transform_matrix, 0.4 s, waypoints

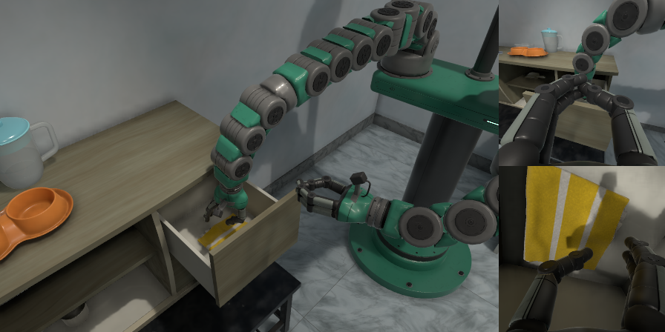R 831 -295 628, 1 -7 -100, 36 -93 7, 46, tips 0 7 139, 12 70 147, -12 71 147. L 802 -86 881, 21 -98 -6, -98 -21 -2, 0, tips 0 2 141, 12 0 144, -12 0 144. Camera 1279 233 1407, -55 -55 -64, -70 72 -2
right matrix: 0.931 0.364 0.014 0.831 0.364 -0.929 -0.071 -0.295 -0.013 0.071 -0.997 0.628; gripper: 0.046; thumb: 0.000 0.007 0.139; index: 0.012 0.070 0.147; middle: -0.012 0.071 0.147
left matrix: -0.007 -0.978 0.208 0.802 -0.061 -0.207 -0.976 -0.086 0.998 -0.020 -0.059 0.881; gripper: 0.000; thumb: 0.000 0.002 0.141; index: 0.012 0.000 0.144; middle: -0.012 0.000 0.144

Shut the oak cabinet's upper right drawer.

right matrix: 0.972 0.234 0.008 0.814 0.234 -0.971 -0.056 -0.276 -0.005 0.057 -0.998 0.666; gripper: 0.049; thumb: 0.000 0.008 0.140; index: 0.012 0.074 0.146; middle: -0.012 0.074 0.146
left matrix: -0.007 -0.978 0.208 0.802 -0.062 -0.208 -0.976 -0.086 0.998 -0.020 -0.059 0.881; thumb: 0.000 0.009 0.143; index: 0.012 -0.004 0.146; middle: -0.012 -0.004 0.146
